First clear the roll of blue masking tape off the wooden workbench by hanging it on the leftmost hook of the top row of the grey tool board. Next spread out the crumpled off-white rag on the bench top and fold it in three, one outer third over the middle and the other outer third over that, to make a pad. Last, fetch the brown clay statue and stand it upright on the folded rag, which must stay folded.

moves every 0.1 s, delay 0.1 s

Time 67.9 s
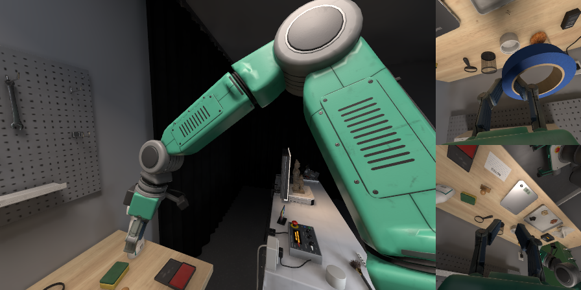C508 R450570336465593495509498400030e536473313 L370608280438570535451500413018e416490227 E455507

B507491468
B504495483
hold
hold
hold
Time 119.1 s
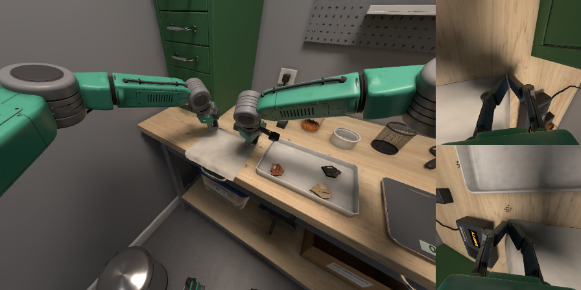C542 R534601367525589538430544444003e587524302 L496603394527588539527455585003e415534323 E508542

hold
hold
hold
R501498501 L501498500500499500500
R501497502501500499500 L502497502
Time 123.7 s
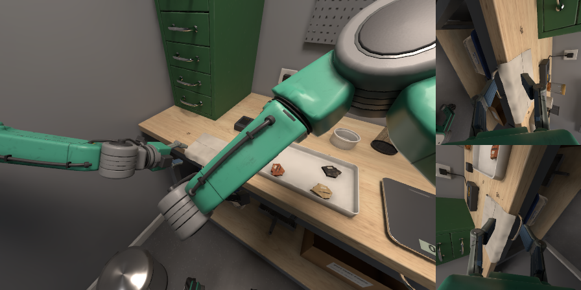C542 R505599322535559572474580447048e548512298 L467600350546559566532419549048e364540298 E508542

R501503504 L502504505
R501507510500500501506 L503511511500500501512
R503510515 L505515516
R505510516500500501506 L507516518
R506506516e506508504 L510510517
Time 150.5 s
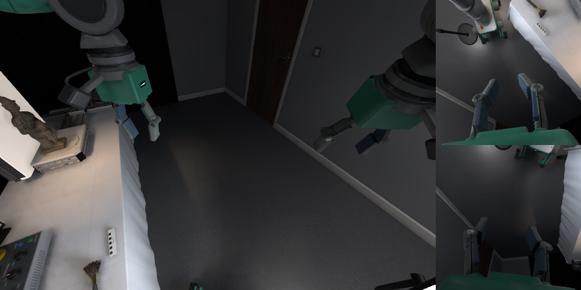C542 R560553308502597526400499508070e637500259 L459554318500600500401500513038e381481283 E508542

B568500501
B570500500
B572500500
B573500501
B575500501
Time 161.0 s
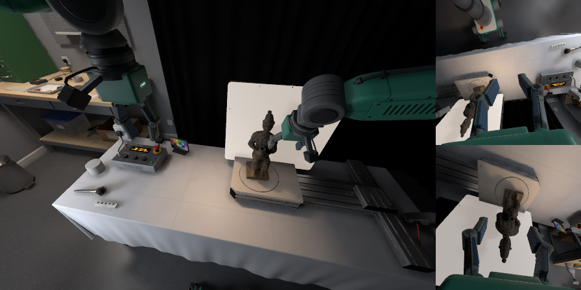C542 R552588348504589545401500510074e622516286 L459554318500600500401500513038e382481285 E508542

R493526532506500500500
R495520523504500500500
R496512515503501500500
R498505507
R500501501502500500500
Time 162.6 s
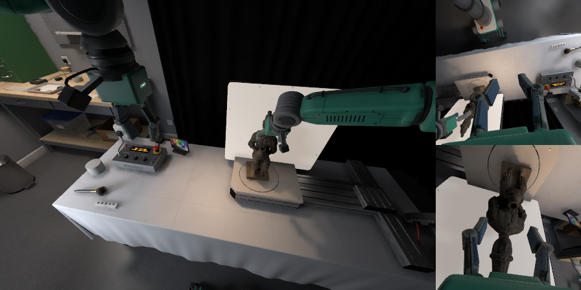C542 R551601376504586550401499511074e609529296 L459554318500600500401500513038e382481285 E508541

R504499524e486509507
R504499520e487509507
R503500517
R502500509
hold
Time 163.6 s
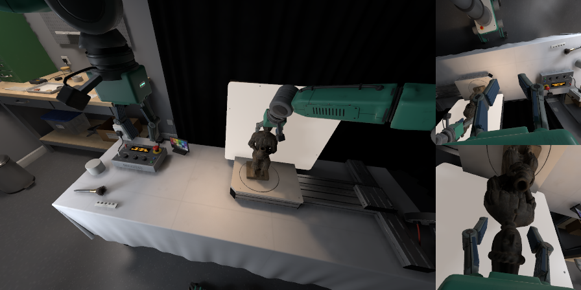C542 R553602388504586550401499511058e603531299 L459554317500600500401500513038e382481285 E508542

R501499498500500500460
R502499498500500500490
R502499498501500500490
R502499498501500500490
hold
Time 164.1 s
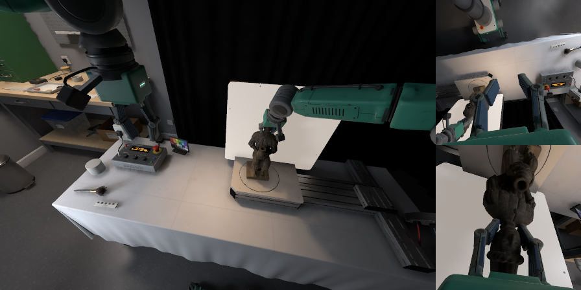C542 R553602388505586551401499511034e603531299 L459554318501600500401501513038e382481285 E508542

hold
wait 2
R502489496
R502480495
R501468495
R499458493e503484496
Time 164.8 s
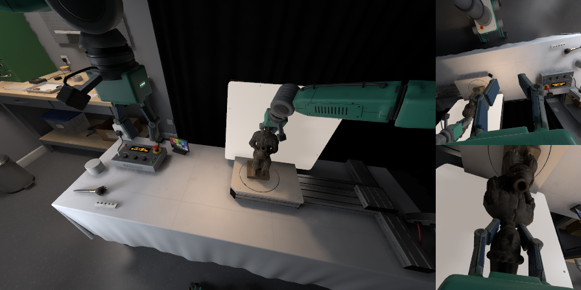C542 R553598386505586550401499511034e604528296 L459554317500600500401500513038e382480284 E508542

R497452488e506485495
R498456485500499501500e506485495
R498460482e506483494
R498468477e508484493
R497469471e510483491
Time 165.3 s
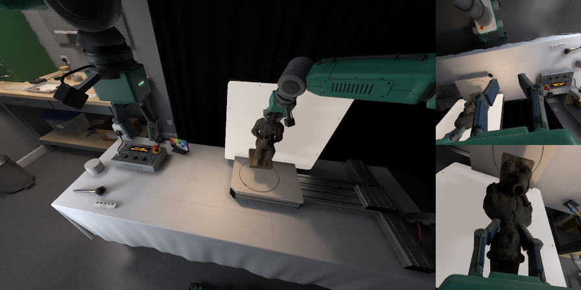C542 R553582381504587550401499510033e608521294 L459553317500600500401500513038e381480284 E508542

R497469467e512483489
R497472462501499500500e513485488
R497474460e513485487
R496476460e512486488
R495477460e510487488
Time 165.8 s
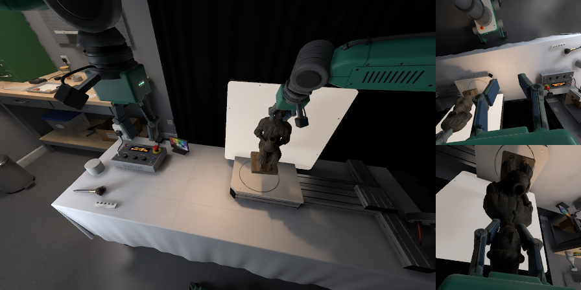C542 R551570362503586551400499509033e617511286 L459554317500600500401500513038e381480284 E508542

R496478460e510487488
R497479458e511488487
R497478459500499500500e510488487
R496479460e508489487
R496480461e507489488
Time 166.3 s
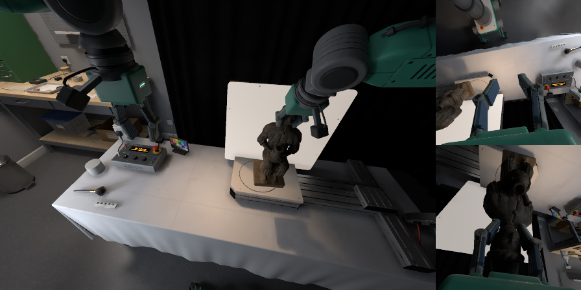C542 R549562343503586550400499508033e623504279 L459554317500600500401500513038e381481284 E508542

R495480460e506489488
R496479461501499500500e506488487
R497479462e506489487
R498481468e505490489
R498485475e502492493
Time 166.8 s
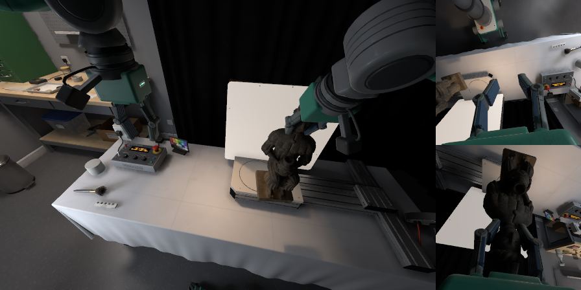C542 R548555324502586551400499507033e626499272 L459554317500600500401500513038e381481285 E508542

R498489486e501496496
R499492494e500499499
R499494498e499500500
Re499500500
hold
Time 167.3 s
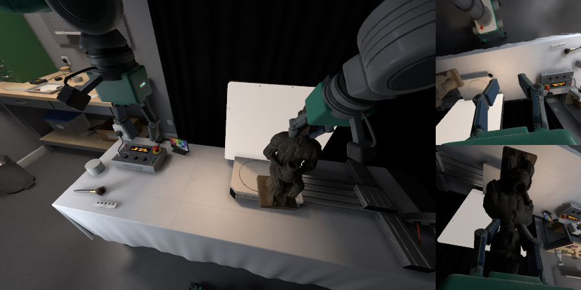C542 R548554322502586551400499507033e627498271 L459554318500600500401500513038e382481285 E508542

hold
hold
B500504504
B498510510
B496519516
B494526523
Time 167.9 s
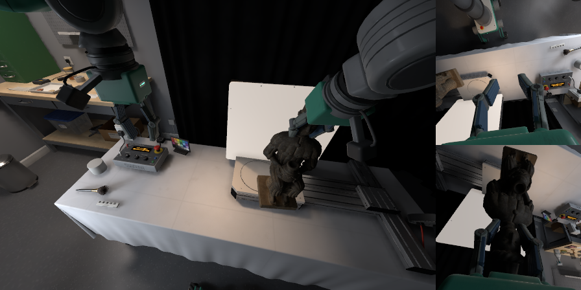C542 R547554322502586551400498507033e622497272 L458554318500600500401500513038e377481284 E508542

B493534530
B491541536
B490547542
B488552547
B486556552
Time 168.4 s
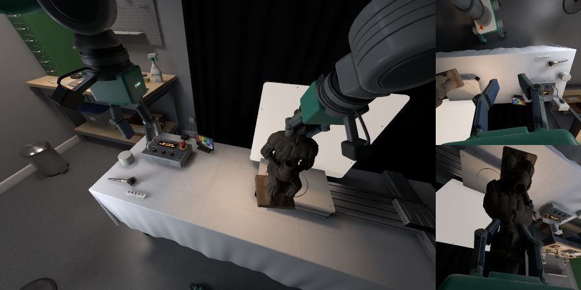C542 R545554322502586551400499507033e618497275 L456554318500600500401500513038e373482282 E508542

B485561556
B484564560
B483568562
B482569564
B482571566
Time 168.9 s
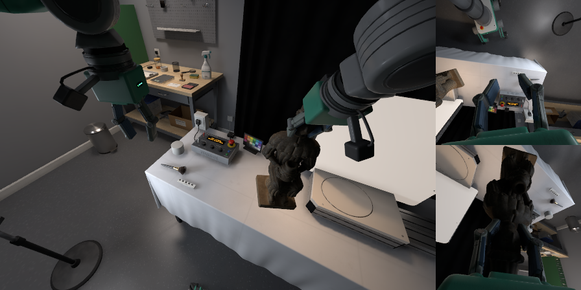C542 R547554321502586551400499507033e624497271 L458554317500600500401500513038e379481284 E508542

B482572566
B482572565
B483570564
B483568563
B484565560
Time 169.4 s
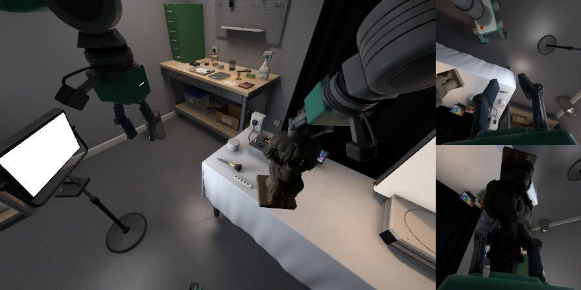C542 R548554321502586551400499507033e622498273 L459554317501600500401501513038e377481281 E508542

B485561556
B486557552
B488552547
B489546542
B491539537
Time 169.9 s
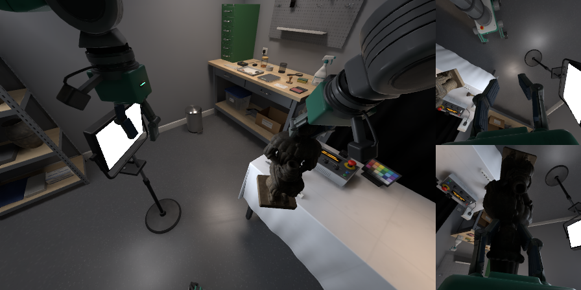C542 R548554321502586551400499507033e626498272 L460554317501600500401501513038e381480283 E508542

B493533530
B495526523
B496518517
B498510510
hold
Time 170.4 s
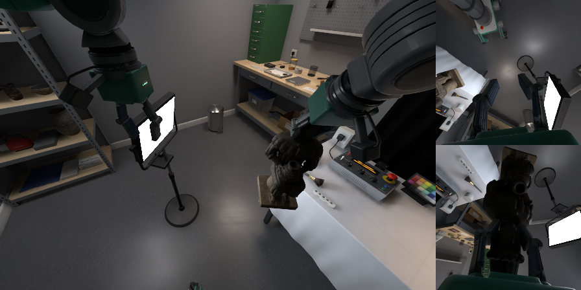C542 R549554321502586551400499507033e630498270 L460554317501600500401501513038e385480285 E508542

hold
hold
hold
hold
hold
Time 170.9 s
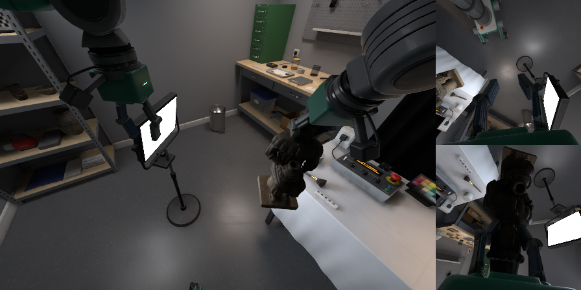C542 R548554322502586551400499507033e626498271 L459554317500600500401500513038e381480285 E508542

hold
hold
hold
hold
hold
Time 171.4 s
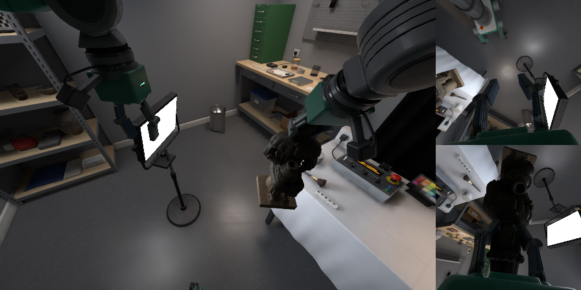C542 R548554322502586551400499507033e627498271 L459554318500600500401500513038e382481285 E508542

B502500500
B505500500
B509500500
B513500500
B517500500
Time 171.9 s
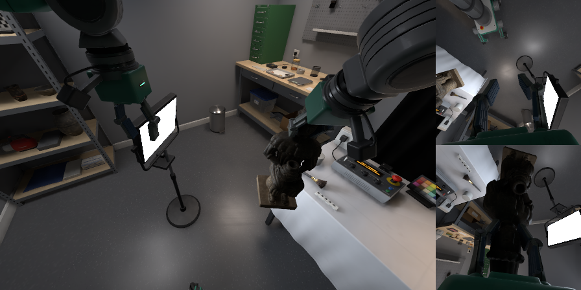C542 R548554322502586551400499507033e627498271 L459554318500600500401500513038e382481285 E508541

L499499499 B521500500
B525500500
B530500500
B533500501
B537500501
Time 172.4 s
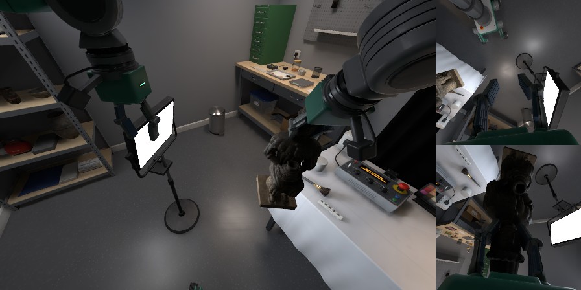C542 R548554322502586550400498507033e627498272 L459554318500600500401500513038e382481285 E508541

B541500500
B544500500
B547500500
B551500500
B554500500
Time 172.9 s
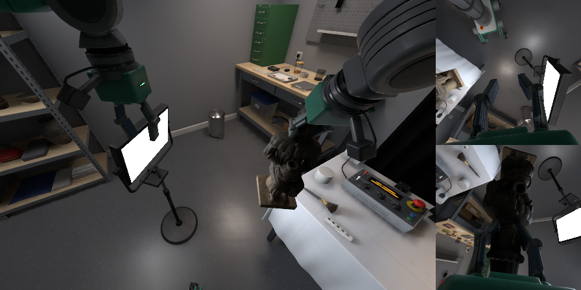C542 R548554322502586551400498507033e627498272 L459554318500600500401500513038e382481285 E508542

B557500501
B559500501
B562500500
B565500500
B567500500
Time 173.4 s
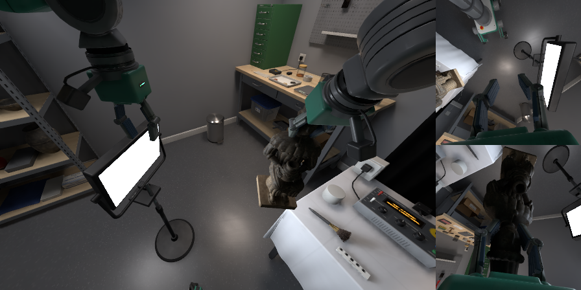C542 R548554322502586551400498507033e627498272 L459554318500600500401500513038e382481285 E508542

B569500501
B571500501
B573500500
B574500500
B575500501
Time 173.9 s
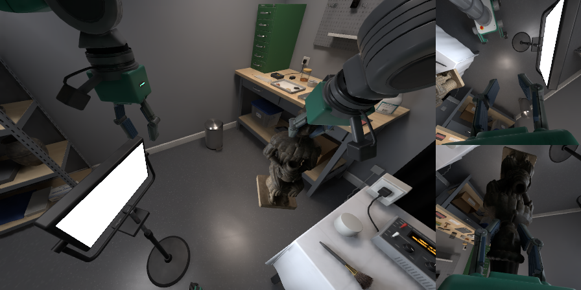C542 R548554322502586551400498507033e627498271 L459554318500600500401500513038e381481285 E508542

B577500501
B578500500
B578500500
B578500501
B578500501
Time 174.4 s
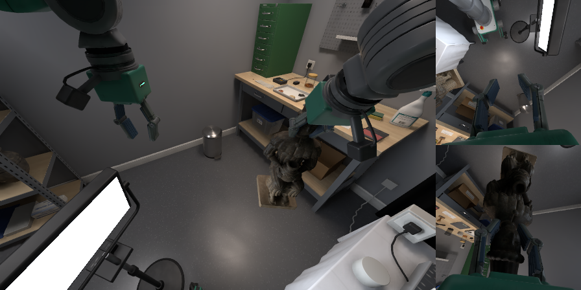C542 R548554322502586551400498507033e627498271 L459554317500600500401500513038e381481285 E508542

B578499500
B578499500
B578500501
B577500501
B576500500
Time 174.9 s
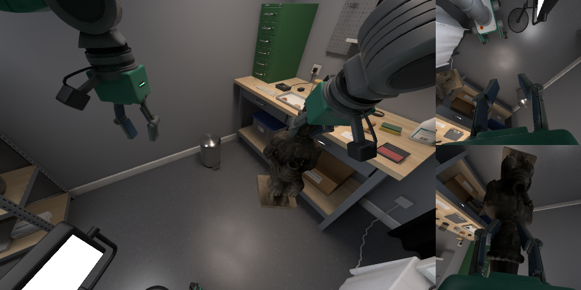C542 R548554321502586551400498507033e627498271 L459554317500600500401500513038e381481284 E508542

B575500500
B573500500
B571500501
B570500501
B568500500
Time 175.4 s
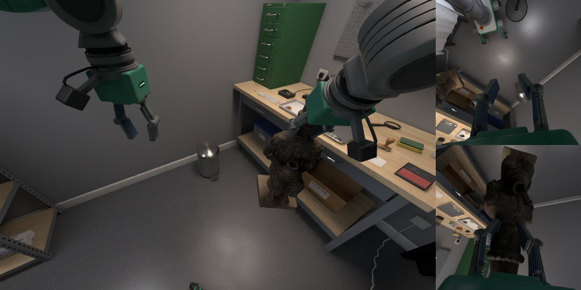C542 R548554321502586551400498507033e627498271 L459554317500600500401500513038e381481284 E508542

B566500500
B563500500
B561500501
B558500501
B556500500
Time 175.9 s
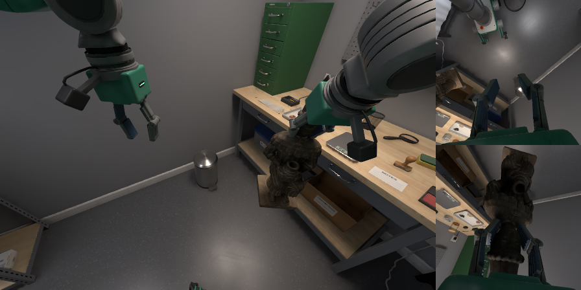C542 R548554321502586551400498507033e627498271 L459554317500600500401500513038e381481284 E508542

B552499500
B549500500
B546500500
B542500500
B538500501
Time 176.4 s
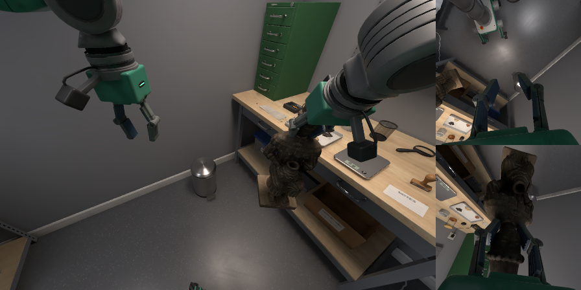C542 R548554321502586551400499507033e627498271 L459554317500600500401500513038e381481284 E508542

B535500501
B532500500
B527500500
B523500500
B519500500
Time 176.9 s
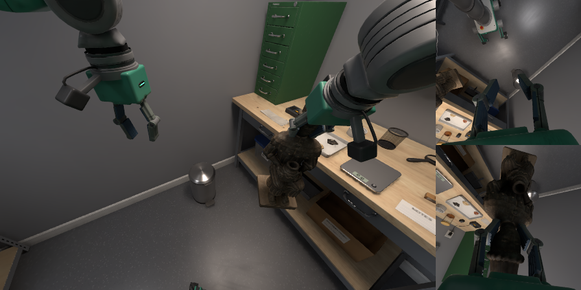C542 R548554321502586551400498507033e627498271 L459554317500600500401500513038e381481284 E508542

B515500500
B511500500
B507500500
hold
B504501498
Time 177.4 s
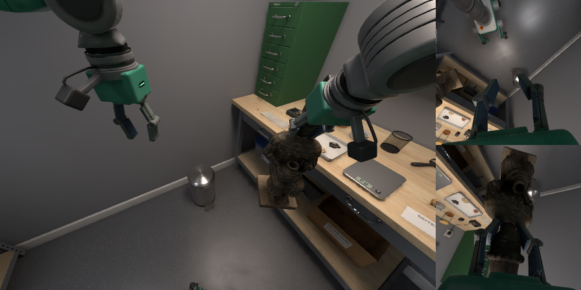C542 R548554321502586551400498507033e627498271 L459554317500600500401500513038e381481284 E508542

B510502495
B518503492
B525505488
B532506484
B539508481
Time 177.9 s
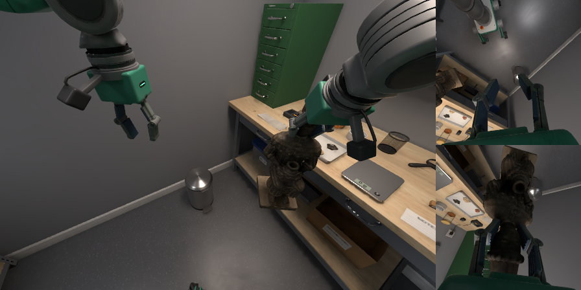C542 R548554322502586551400498507033e626498272 L459554318500600500401500513038e381481286 E508541

B546508478
B551509475
B556510473
B561511470
B565512468
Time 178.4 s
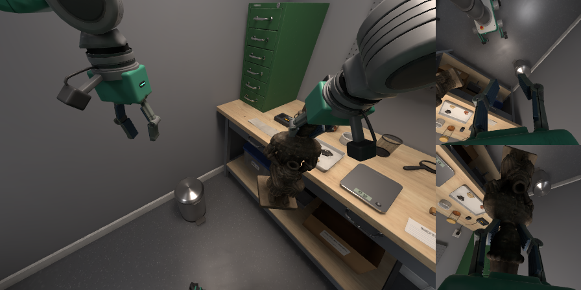C542 R548554322502586551400498507033e627498272 L459554318500600500401500513038e382481285 E508541

B569512467
B571512466
B573512465
B573513465
B573513465
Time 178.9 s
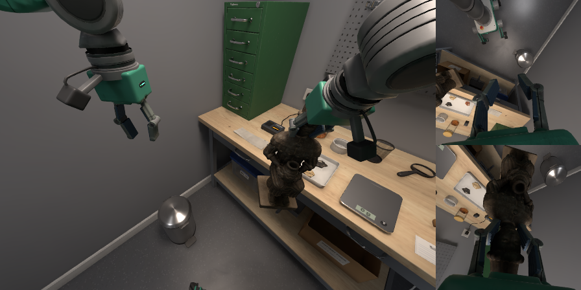C542 R548554322502586551400499507033e627498271 L459554318500600500401500513038e382481285 E508542

B572513465
B571512465
B569512467
B565511468
B561511470
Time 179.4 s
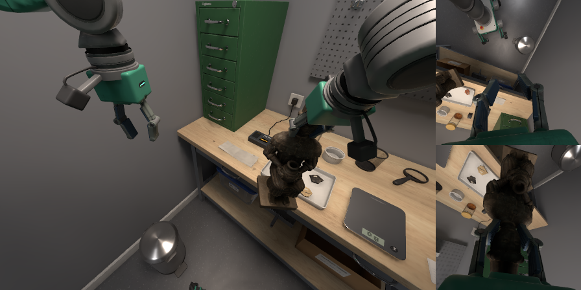C542 R548554321502586551400499507033e627498270 L459554317500600500401501513038e382481284 E508542

B557510472
B552510475
B546509478
B540508481
B533506484
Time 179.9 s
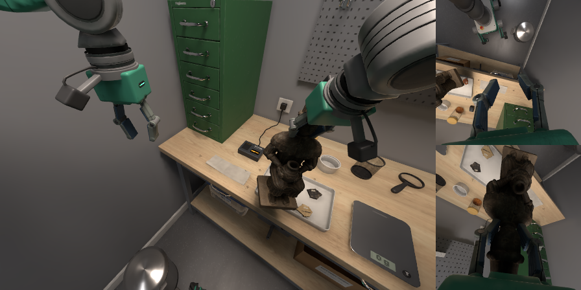C542 R548554321502586551400499507033e627498270 L459554317500600500401500513038e382480284 E508542

B526505487
B518503491
B511502495
hold
hold
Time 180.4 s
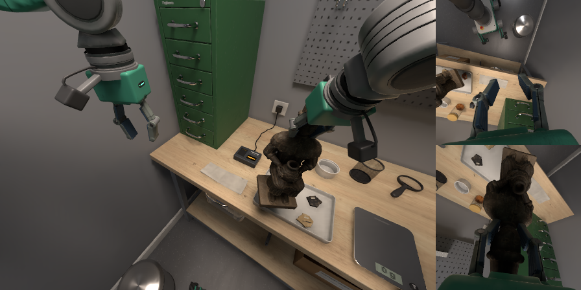C542 R548554321502586551400499507033e627498270 L459554317500600500401500513038e381480284 E508542

hold
hold
hold
R492498505500503500500 L500505503502503499500
R484501511501506500500 L500511506504506498500
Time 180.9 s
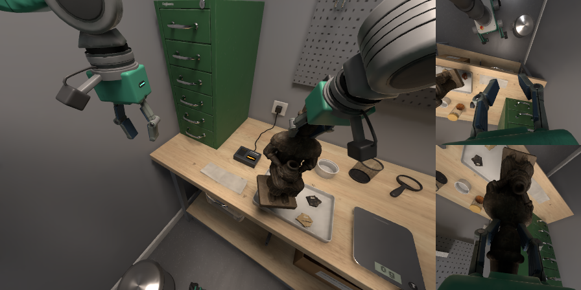C542 R547555323503586550400499509033e625497273 L459555318501600501401501515038e381481285 E508542

R475504519501509500500 L498518511505510496500
R470505524501510500500e462502529 L496523515507513494500
R468505525501511500500 L496529517508515494500
R468505525501511500500 L497531517509516494500e488524512
R470503525501511500500 L498530517509517494500
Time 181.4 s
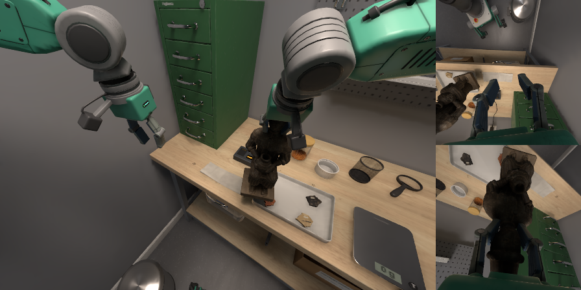C542 R533561336512586549404498527033e606498286 L459568327511599511408506538038e377489289 E508542

R471504524501511500500 L499529516509516494500
R472503523501511500500 L501528516510516494500
R473505522501511500500e457514519 L502528516510516493500
R475505521501512499500e457517517 L502528516509516493500
R476507521501511500500e458517514 L501528517509516494500
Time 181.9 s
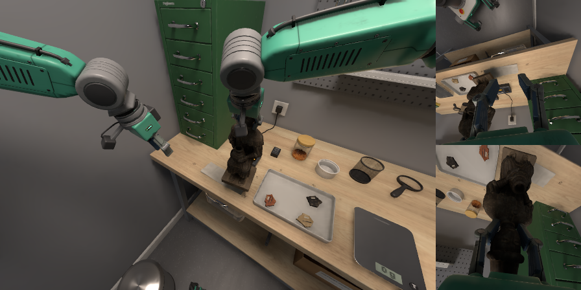C542 R518567350523586545412499547033e584503296 L459585337527594521424507564038e372502293 E508541

R480509517501508500500e465515510 L501528517509516494500
R484511512e473515508 L501528516509516494500
R488513507501501500500e478515507 L501528514509515494500
R489514505e480515506 L500526512509514494500
R490514503e482515505 L500520509507511496500
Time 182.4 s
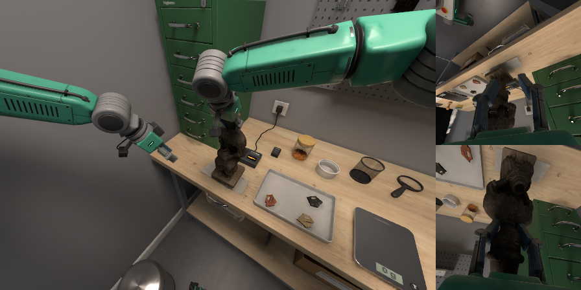C542 R509577358526586543416499554033e571511300 L459601346543587525446503584038e368515296 E508542

R491511502e483513504 L500513506505508497500
R495503499e488508502 L501504502
Re493503501
L502497497501500500500
hold
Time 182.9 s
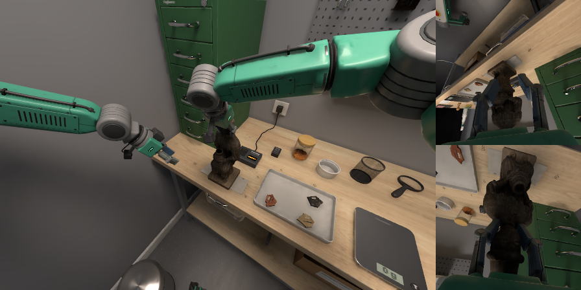C542 R507582360526586544416499554033e568514300 L459605348547584525452501588038e368518297 E508542

hold
hold
hold
R501493496 L502497496
R502492495 L503497496
L503497496
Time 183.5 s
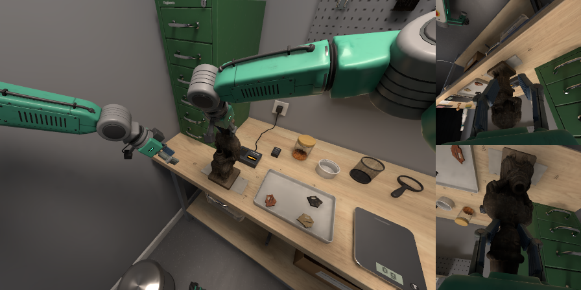C542 R507582359526586543416499554033e568514300 L459605348547584525452501588038e368518297 E508542

hold
hold
hold
R500493497
R499495498
R498496499
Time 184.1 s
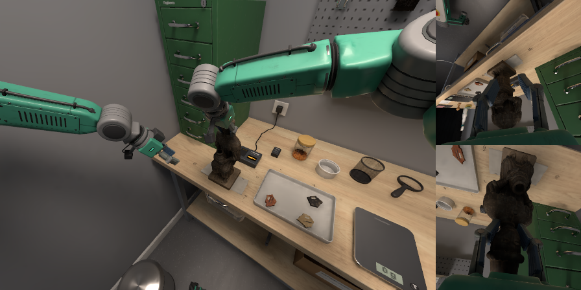C542 R507582360526586543416499554033e568514301 L459604348547584525452501588038e368518297 E508542

R499497498
R500497498
R500498497
R500498497
R500499497
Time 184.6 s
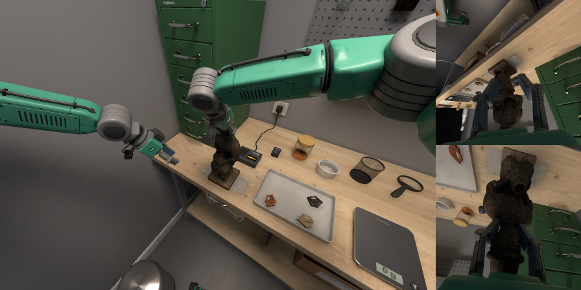C542 R506585360526586543416499554033e567516301 L459604348547584525452501588038e368518297 E508542

R500499497
R500500496
R501493497
R501493497
hold
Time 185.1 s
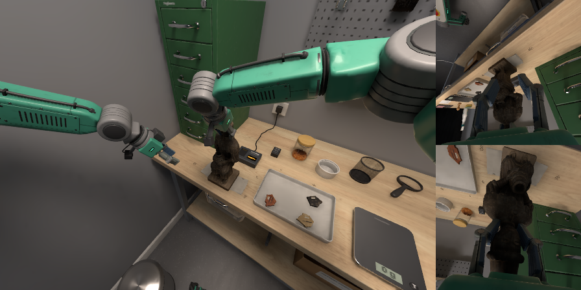C542 R506585361526586544415499553033e567516301 L459604348547584525452501588038e368518297 E508542

hold
hold
hold
R501494499
R502495500
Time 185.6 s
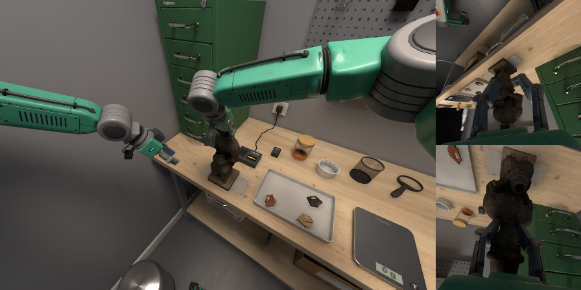C542 R506585361526586544416499554033e567516301 L459604348547584525452501588038e368518297 E508542

R503496501
R504496500
R504497501
R504497502
R504498502
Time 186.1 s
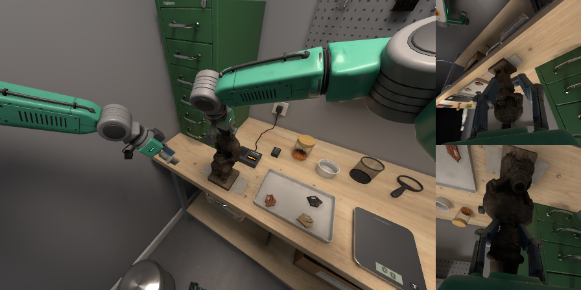C542 R507586363526586544416498554033e567516301 L459604348547584525452501588038e368518297 E508542

R504499501
R504499501
R503499501
R502499500
hold
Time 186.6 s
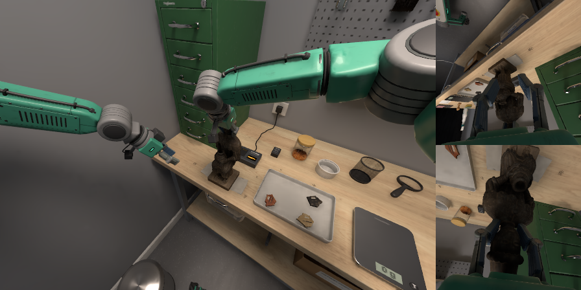C542 R509586365526586543416498554033e567517302 L459604348547584525452501588038e368518298 E508542

hold
R501499498
R501504499500500499540
R501504499500500499540
R501504498500500500540
R501504498500500500540
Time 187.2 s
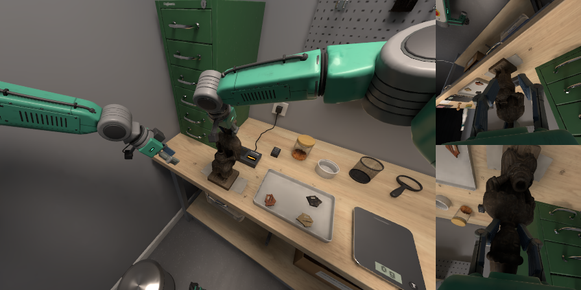C542 R509587366527586543416499554033e567517302 L459604348547584525452501588038e368518298 E508542

R501503498500500500540
R501499499501500500524
hold
hold
R501497497
